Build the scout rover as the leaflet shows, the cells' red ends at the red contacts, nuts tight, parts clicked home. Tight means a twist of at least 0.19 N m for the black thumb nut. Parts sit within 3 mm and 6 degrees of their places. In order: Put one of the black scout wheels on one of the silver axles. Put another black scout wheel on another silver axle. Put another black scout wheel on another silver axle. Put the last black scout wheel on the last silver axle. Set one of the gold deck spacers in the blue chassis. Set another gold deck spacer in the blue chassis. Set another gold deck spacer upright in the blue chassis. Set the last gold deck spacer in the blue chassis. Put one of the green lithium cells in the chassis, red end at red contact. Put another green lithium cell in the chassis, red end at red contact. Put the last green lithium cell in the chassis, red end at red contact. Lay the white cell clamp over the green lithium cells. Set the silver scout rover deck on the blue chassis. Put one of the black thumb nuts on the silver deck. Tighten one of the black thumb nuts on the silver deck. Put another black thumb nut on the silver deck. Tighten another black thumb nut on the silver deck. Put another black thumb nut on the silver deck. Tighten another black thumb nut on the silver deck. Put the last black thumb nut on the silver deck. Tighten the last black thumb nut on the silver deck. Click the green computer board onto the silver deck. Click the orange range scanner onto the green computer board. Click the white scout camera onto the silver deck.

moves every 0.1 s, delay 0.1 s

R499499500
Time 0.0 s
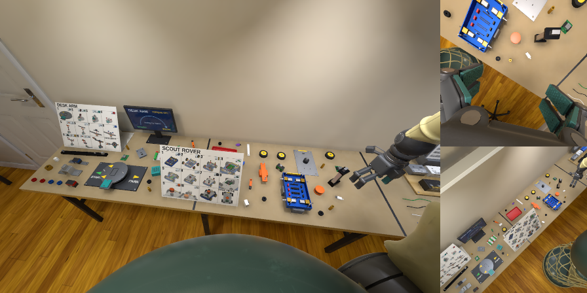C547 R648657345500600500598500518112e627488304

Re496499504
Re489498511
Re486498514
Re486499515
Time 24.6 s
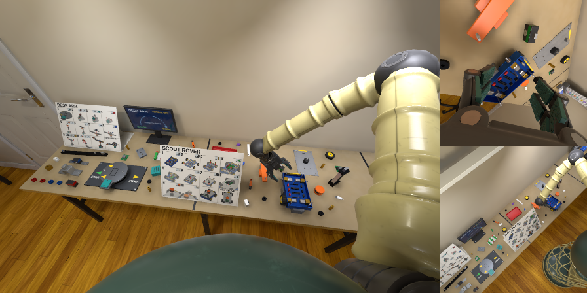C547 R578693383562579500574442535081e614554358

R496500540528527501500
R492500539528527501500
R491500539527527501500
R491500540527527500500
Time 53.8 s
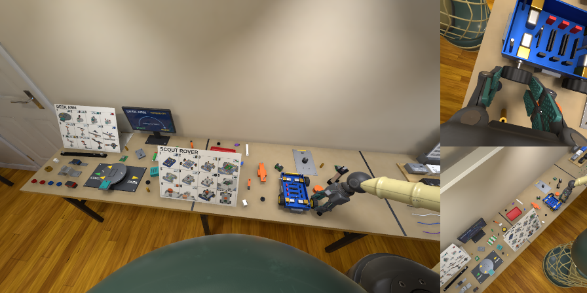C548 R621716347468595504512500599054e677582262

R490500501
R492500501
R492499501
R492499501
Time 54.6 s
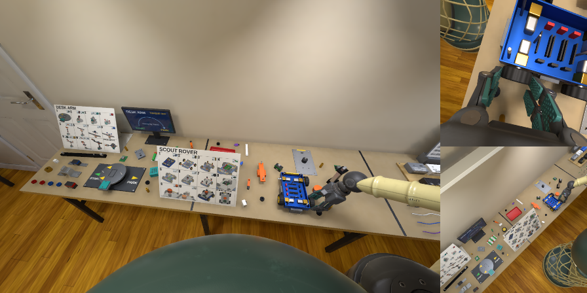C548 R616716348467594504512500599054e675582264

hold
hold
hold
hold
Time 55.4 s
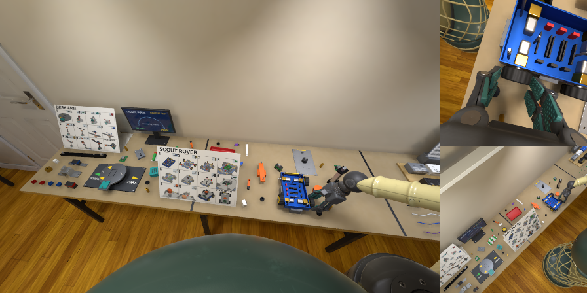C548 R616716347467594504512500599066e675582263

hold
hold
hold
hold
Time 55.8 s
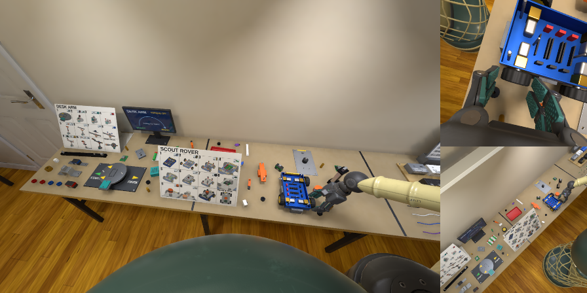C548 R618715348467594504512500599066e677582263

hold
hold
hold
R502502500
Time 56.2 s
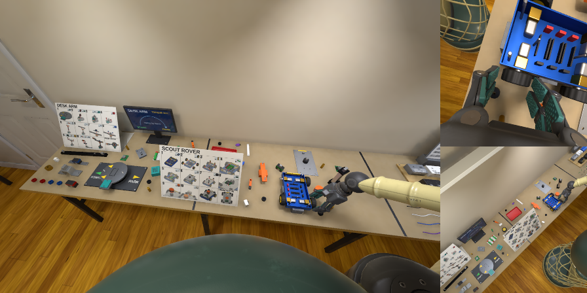C547 R621715348467594504512500599066e681582264

hold
R502502500
hold
R499499500
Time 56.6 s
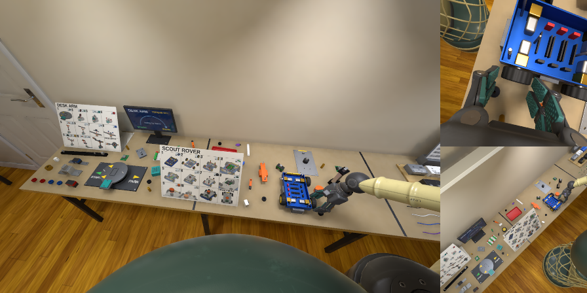C547 R622716348467594504512500599066e680582264

R498496500500500500500
R499485499
R500473499
R496460501500500500500
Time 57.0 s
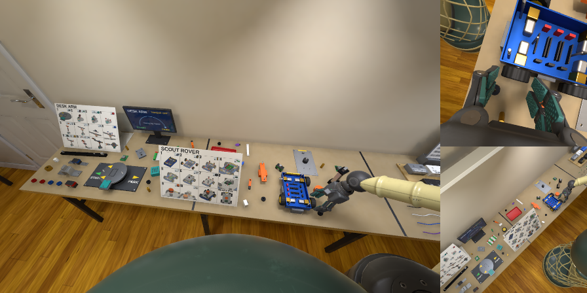C548 R621712348467594504512500599066e679582262

R487455505500500501515
R473465519
R461480533499499501500
R453492543499499502500
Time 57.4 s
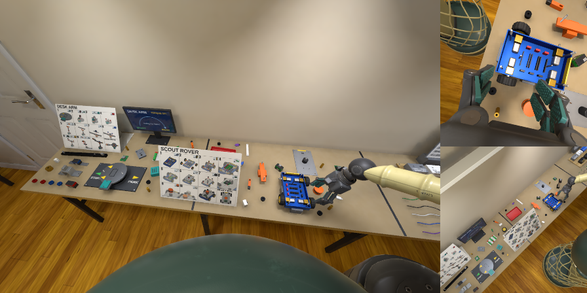C547 R612696354466594505512499599081e678581256

R450499546500499502500
R450500546501500502500
R450499546501500503500
R450499546501499503500e479506558
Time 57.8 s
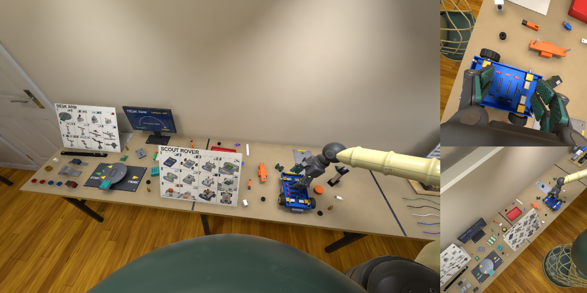C548 R592695373463593504511500599081e674583282

R450499546501499503500e477506555
R452501546500500503500e474506554
R454501546501500503500e471508552
R453502544501500503500
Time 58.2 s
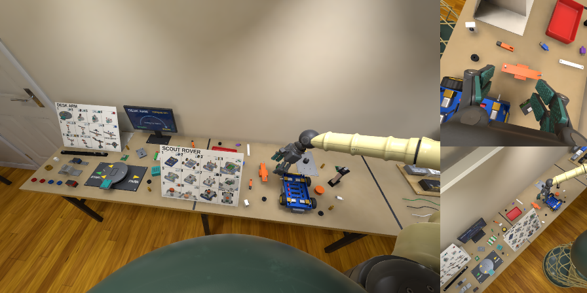C547 R573694394459591503510501599081e667585308

R451502541501500503500
R445500536501500503500
R440500529501500503500
R436499522502500503500
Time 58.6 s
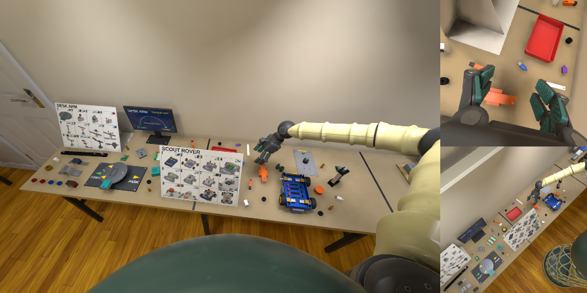C548 R549695411455589503509501600081e651588329

R434498518501499503500
R434499512501499503500e462510533
R434501507501500503500
R435501505501500503500
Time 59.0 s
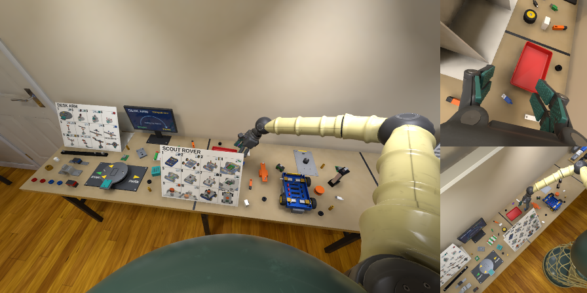C547 R521695418451587503508501600081e635591346

R435499506501500503500
R433499505501500503500
R433500505501500503500
R434501505501500503500e454510522
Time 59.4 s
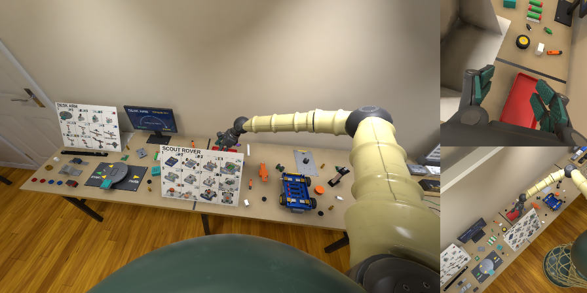C547 R492695421447585503508501600081e616593359

R435501505e452511520
R435504506501499502500e449513518
R437509508501499503500e447513516
R450523508e453522510
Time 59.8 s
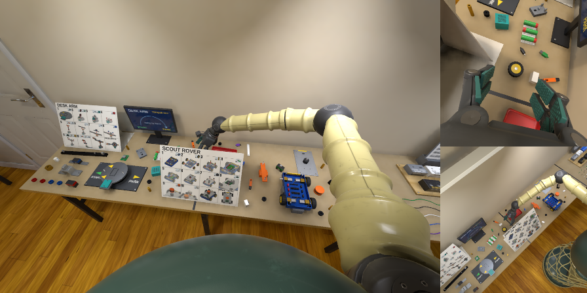C547 R463696424444583503506501600081e594598368

R466533508
R482533506501501501500
R492526503
R498515500501500501500
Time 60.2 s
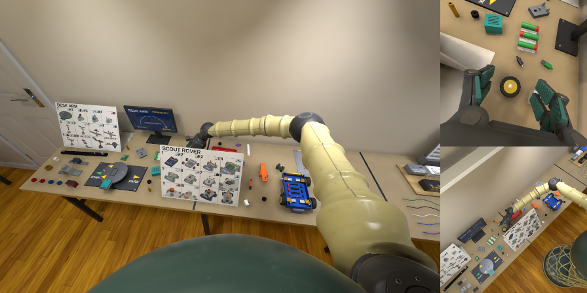C547 R450709426443582503506501600081e577608370

R500505500
hold
R501500500
hold
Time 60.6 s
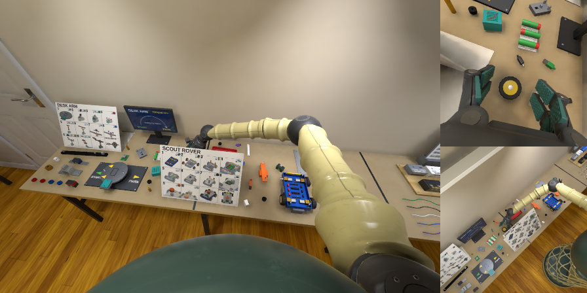C547 R449712427443582503506500600081e575611370

hold
R500499500
R499498500
hold
hold
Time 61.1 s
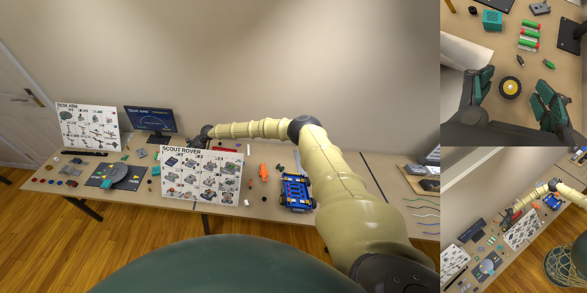C547 R449711427443582504506500600081e576611370

R500500500
hold
R500504500500500500496
R500512500
R499518499
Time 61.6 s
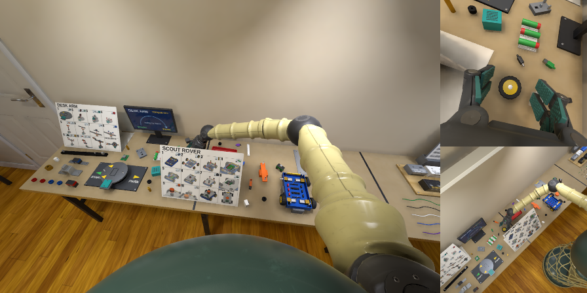C547 R450713427443582503506500600077e575611370

R499519499
R499516499
R500511499
R500505500
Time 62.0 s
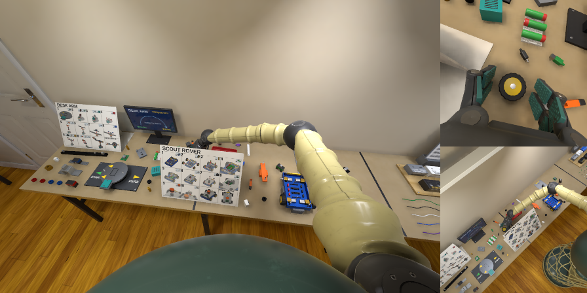C547 R449720426443582503506500600077e573617369

hold
R500501500
R501501500500500500460
R500500499500500500460
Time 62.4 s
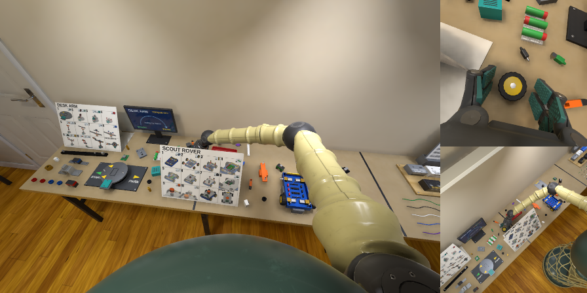C547 R449721427443582503506500600077e573618368

R500500499500501500460
R500500500500500500460
R500500500500500500490
R500500500500500500490
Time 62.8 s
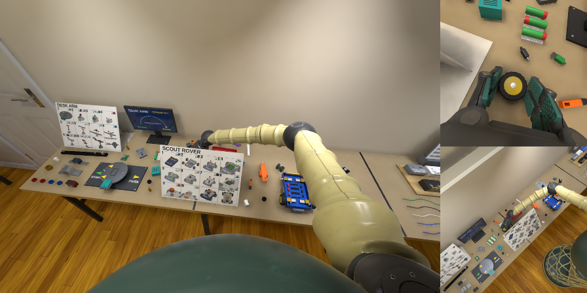C547 R450721427442582504506500600055e573618368

R500500500500500500490
hold
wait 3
R500496500
R500490500
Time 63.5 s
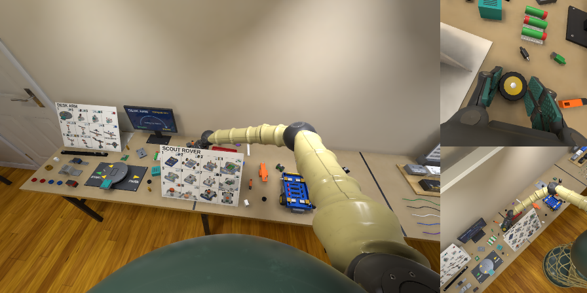C547 R450721426442582504507500600055e573618368

R499483500
R498480500
R498486500
hold
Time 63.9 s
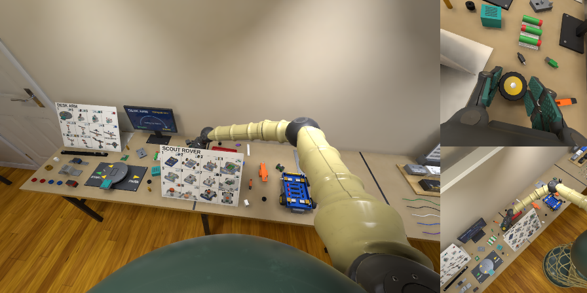C547 R449714427442582504507500600055e575613370

R500499500
hold
hold
hold
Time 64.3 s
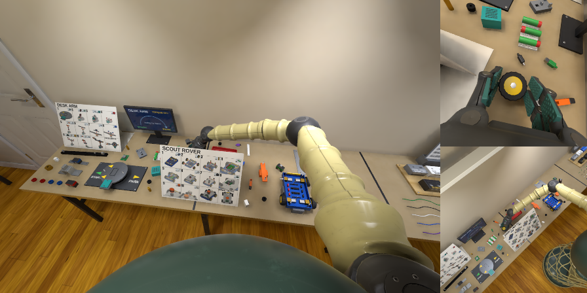C547 R449714427442582504507500600055e575612370

R499500500
hold
R499500499
hold
hold
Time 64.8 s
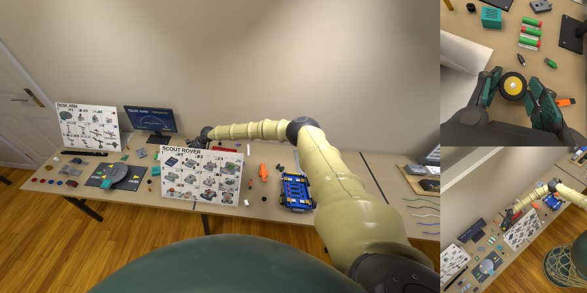C547 R449714426442582504507500600055e575613370

hold
R508491501499500497500
R518483501499500494500
R533475501499500489500
R547474501499500483500
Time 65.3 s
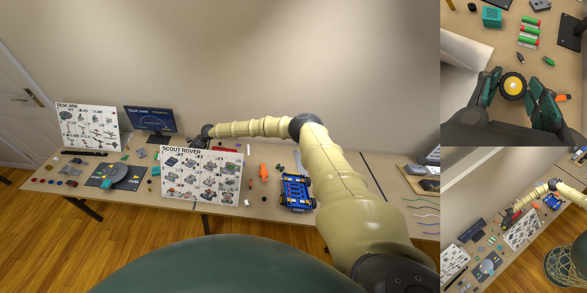C547 R453710427446584503507500600055e577608370

R556475503498500478500e513452504
R561481503497501475500e508458503
R564487503497501473500
R566493503497501472500
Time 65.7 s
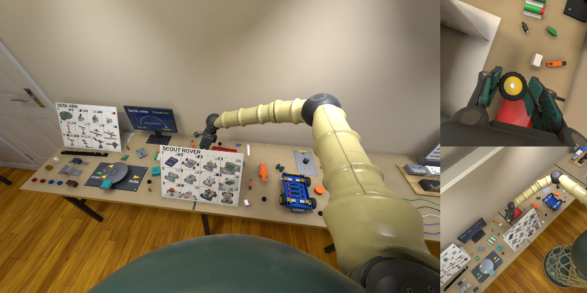C547 R476700428472596502508500600055e583588372

R566496503497501470500
R567498503497501469500
R567499503497501469500
R568502503497501469500
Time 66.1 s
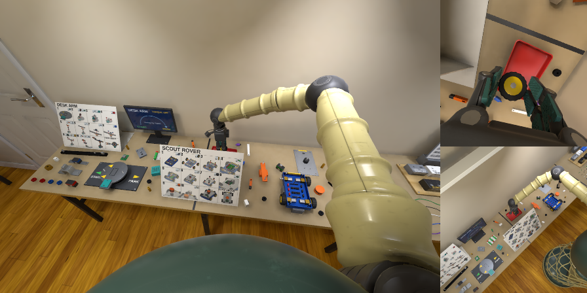C547 R504698429513599499510500600055e580575373

R566506503497501470500
R563510502496501471500
R560517501497501472500
R558523501497501474500
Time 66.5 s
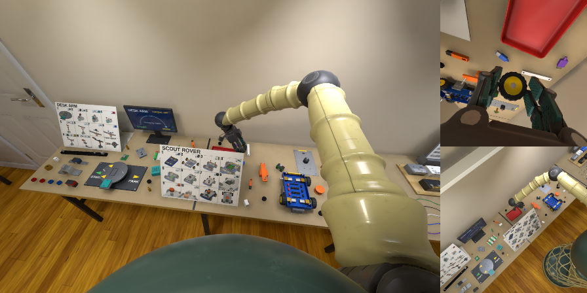C547 R533700430553585494511501599055e573574375

R554528501497500478500
R549529501498500481500
R535526501499500487500
R519521501500499493500
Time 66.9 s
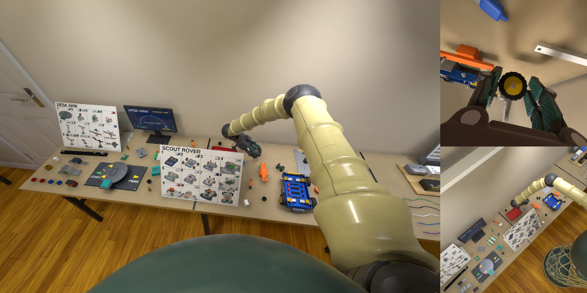C547 R557711431577562489513501599055e565586375

R507516500
R501512499
R499507499500500500500
R499504499
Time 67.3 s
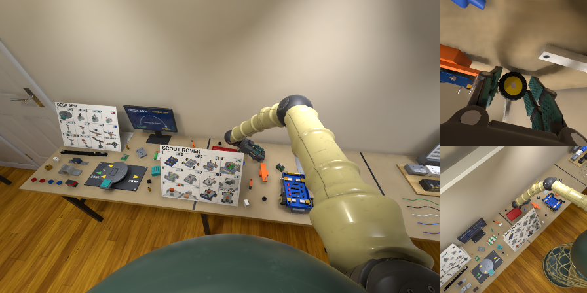C547 R562719431581557490512500599055e562594375

hold
R500501499
hold
hold
R500500500500500500500
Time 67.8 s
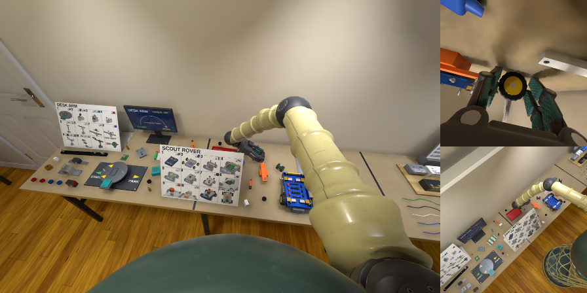C547 R562720431581557490512500599055e562595375

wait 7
R500500500500500500514
R500500500500500500511
hold
hold
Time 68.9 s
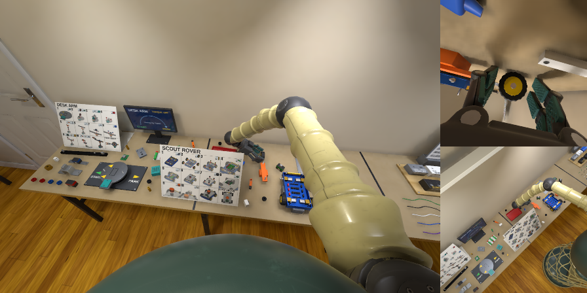C547 R562720431581557490512500599066e562595375

R499499500500500503500
R499497500501500513500
R500495500503501522500
R500494499504501527500
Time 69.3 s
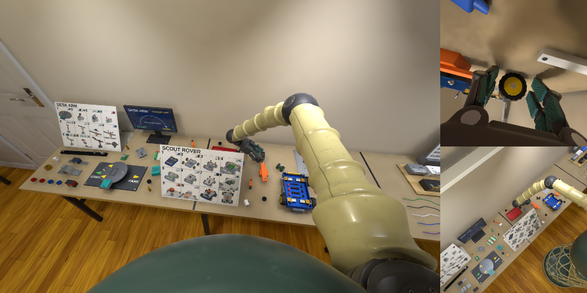C547 R562719431574567491512500599066e567592375

R499495499503500528500
R499496500503500528500
R499497500504500528500
R501497500504500528500
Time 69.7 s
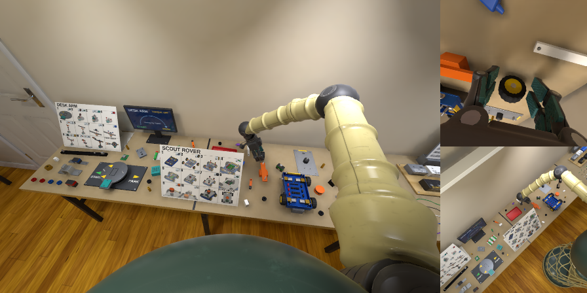C547 R561718431541591494513500599066e591582370

R502498499503500528500
R502499499503501528500
R502500499503501529500
R503500499504500529500
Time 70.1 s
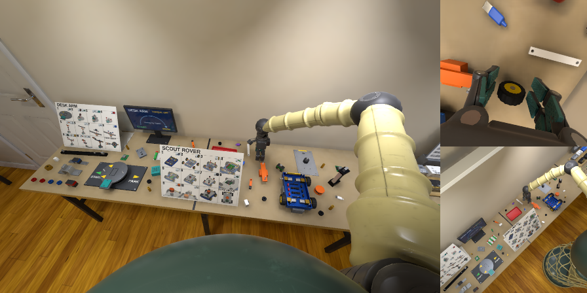C547 R561717431502600499513501599066e615582360

R505500499504500526500
R504499500503500515500
R501500500501500505460
R498500500500500502460
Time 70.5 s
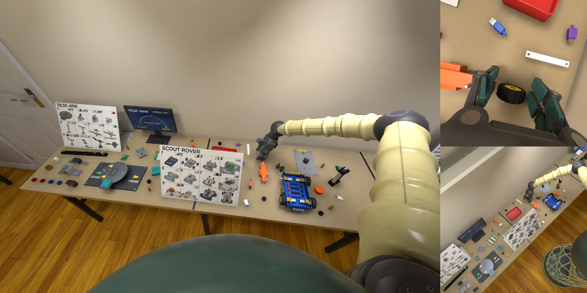C547 R562717431473596503512500599066e631590349

R499500499500500501460
R500499499500500500460
R500500499500500500490
R500501500500500500490
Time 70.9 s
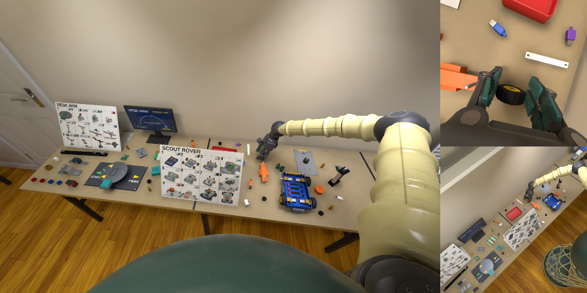C547 R563717431473596503512500599055e632590348

R499499500500500500490
R499495499
R499491499
R500486499
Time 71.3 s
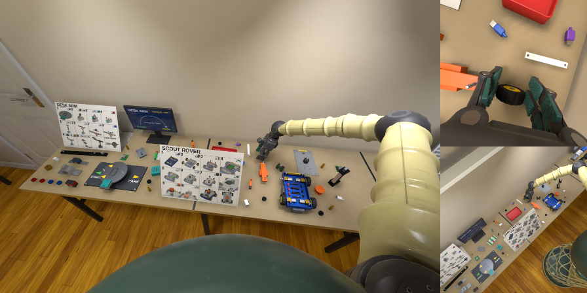C547 R563716431472596503512500599055e633590348

R499484499
R499489500
hold
hold
